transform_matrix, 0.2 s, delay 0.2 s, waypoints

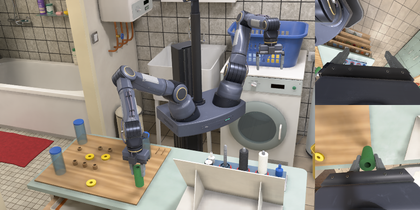R 381 -581 114, 0 0 -100, 76 65 0, 39. L 247 279 353, 17 -11 -98, 56 83 0, 110. Base. Camera 1595 -1024 1125, -80 37 -47, 46 89 -8
right matrix: -0.645 0.764 -0.001 0.381 0.764 0.645 -0.002 -0.581 -0.001 -0.002 -1.000 0.114; gripper: 0.039
left matrix: -0.809 0.564 0.165 0.247 0.553 0.826 -0.111 0.279 -0.199 0.001 -0.980 0.353; gripper: 0.110
base: 0.000 0.000 0.000

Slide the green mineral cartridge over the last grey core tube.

right matrix: -0.647 0.763 -0.003 0.403 0.763 0.647 0.007 -0.486 0.007 0.002 -1.000 0.155; gripper: 0.030
left matrix: -0.817 0.554 0.163 0.247 0.543 0.833 -0.108 0.279 -0.196 0.001 -0.981 0.353
